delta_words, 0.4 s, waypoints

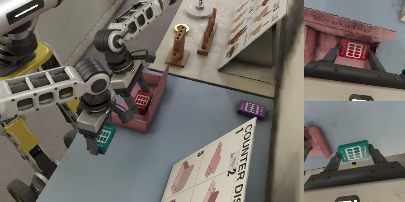R -111 667 494, 0 100 0, -31 0 -95, 77. L -15 693 651, 39 91 -13, -31 0 -95, 77. Base. Camera 753, 2 73 68, 100 -3 0

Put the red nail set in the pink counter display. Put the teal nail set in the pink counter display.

R right 0 close 3 L right 4 down 9 near 1 close 3 B500500500
